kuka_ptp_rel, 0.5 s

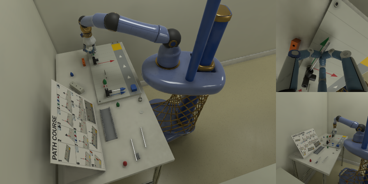R joints -8 69 -53 69 54 68 114, 613 -185 47, -1 0 -100, -94 -33 1, 1, tips 0 -12 132, 6 4 132, -4 4 132. Torso joints 562. Base. Camera 207 883 868, 4 -64 -77, -100 -4 -1

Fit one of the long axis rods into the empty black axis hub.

PTP_REL {A1 -0.62, A2 -0.32, A3 0.03, A4 0.93, A5 0.00, A6 -0.41, A7 -0.06}
GRIP(12.5)
